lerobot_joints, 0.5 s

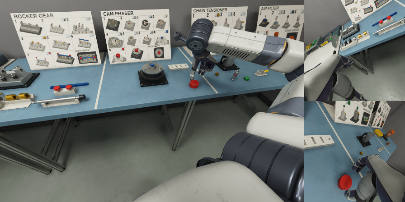R joints 144 79 -132 119 69 -111 110, 425 -477 69, 0 1 -100, 17 -99 -1, 58, tips 15 10 125, 24 84 125, 6 83 125, -10 40 66, -21 39 59. L joints 89 92 -50 123 92 -91 32, 399 400 164, 0 0 -100, -100 0 0, 96, tips 15 12 123, 21 -106 124, 4 -106 125, -13 -107 122, -28 -104 102. Torso joints 491. Base. Head -31 46. Camera 119 -41 384, 60 -35 -72, -51 -86 0
{"right_j1.pos": 143.6, "right_j2.pos": 78.9, "right_j3.pos": -131.6, "right_j4.pos": 119.3, "right_j5.pos": 69.0, "right_j6.pos": -110.6, "right_j7.pos": 109.6, "right_grip.pos": 61, "right_thumb_x.pos": 15.0, "right_thumb_y.pos": 10.5, "right_thumb_z.pos": 124.9, "right_index_x.pos": 23.7, "right_index_y.pos": 83.9, "right_index_z.pos": 125.4, "right_middle_x.pos": 6.2, "right_middle_y.pos": 83.4, "right_middle_z.pos": 125.3, "right_ring_x.pos": -9.7, "right_ring_y.pos": 40.0, "right_ring_z.pos": 65.7, "right_little_x.pos": -21.4, "right_little_y.pos": 38.9, "right_little_z.pos": 59.3, "left_j1.pos": 88.5, "left_j2.pos": 92.2, "left_j3.pos": -49.6, "left_j4.pos": 123.2, "left_j5.pos": 92.2, "left_j6.pos": -90.9, "left_j7.pos": 31.6, "left_grip.pos": 100, "left_thumb_x.pos": 15.1, "left_thumb_y.pos": 12.0, "left_thumb_z.pos": 123.1, "left_index_x.pos": 21.1, "left_index_y.pos": -105.7, "left_index_z.pos": 124.2, "left_middle_x.pos": 4.0, "left_middle_y.pos": -106.2, "left_middle_z.pos": 125.3, "left_ring_x.pos": -12.5, "left_ring_y.pos": -106.9, "left_ring_z.pos": 121.5, "left_little_x.pos": -28.1, "left_little_y.pos": -104.4, "left_little_z.pos": 102.2, "t1.pos": 491.3, "forward.pos": 0.0, "left.pos": 0.0, "turn_left.pos": 0.0, "pan.pos": -30.5, "tilt.pos": 45.9}

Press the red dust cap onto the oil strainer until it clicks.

{"right_j1.pos": 135.1, "right_j2.pos": 81.0, "right_j3.pos": -128.9, "right_j4.pos": 120.9, "right_j5.pos": 64.8, "right_j6.pos": -107.6, "right_j7.pos": 112.1, "right_grip.pos": 61, "right_thumb_x.pos": 15.2, "right_thumb_y.pos": 10.1, "right_thumb_z.pos": 124.9, "right_index_x.pos": 23.7, "right_index_y.pos": 83.9, "right_index_z.pos": 125.7, "right_middle_x.pos": 6.2, "right_middle_y.pos": 83.5, "right_middle_z.pos": 124.9, "right_ring_x.pos": -9.7, "right_ring_y.pos": 40.0, "right_ring_z.pos": 66.2, "right_little_x.pos": -21.3, "right_little_y.pos": 38.9, "right_little_z.pos": 59.7, "left_j1.pos": 88.5, "left_j2.pos": 92.2, "left_j3.pos": -49.6, "left_j4.pos": 123.2, "left_j5.pos": 92.2, "left_j6.pos": -90.9, "left_j7.pos": 31.6, "left_grip.pos": 100, "left_thumb_x.pos": 15.1, "left_thumb_y.pos": 12.0, "left_thumb_z.pos": 123.1, "left_index_x.pos": 21.1, "left_index_y.pos": -105.7, "left_index_z.pos": 124.2, "left_middle_x.pos": 4.0, "left_middle_y.pos": -106.2, "left_middle_z.pos": 125.3, "left_ring_x.pos": -12.5, "left_ring_y.pos": -106.9, "left_ring_z.pos": 121.5, "left_little_x.pos": -28.1, "left_little_y.pos": -104.4, "left_little_z.pos": 102.2, "t1.pos": 491.5, "forward.pos": 0.0, "left.pos": 0.0, "turn_left.pos": 0.0, "pan.pos": -30.5, "tilt.pos": 45.9}
